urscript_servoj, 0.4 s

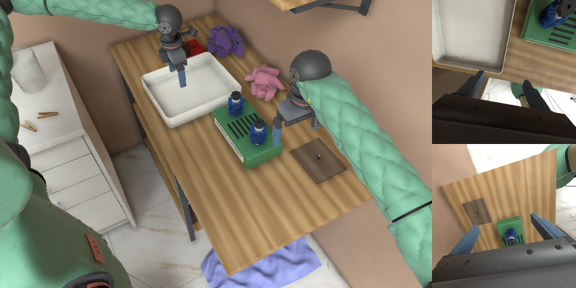R joints 91 40 -79 111 -85 100 -1, 710 -111 301, 0 0 -100, -95 30 0, 110. L joints 123 63 -124 118 101 -80 34, 671 360 242, 1 0 -100, -27 -96 0, 84. Torso joints 652. Camera 191 -406 974, 40 48 -78, 74 -67 -4
servoj([1.5916, 0.7055, -1.3739, 1.9384, -1.4871, 1.7520, -0.0235]) # right
rq_move(0) # right
servoj([2.1517, 1.0982, -2.1617, 2.0556, 1.7576, -1.3896, 0.5930]) # left
rq_move(61) # left
set_torso([0.652])

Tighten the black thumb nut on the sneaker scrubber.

servoj([1.5864, 0.7748, -1.3616, 1.9773, -1.4777, 1.7629, -0.0530]) # right
servoj([2.1510, 1.0986, -2.1621, 2.0542, 1.7576, -1.3894, 0.5912]) # left
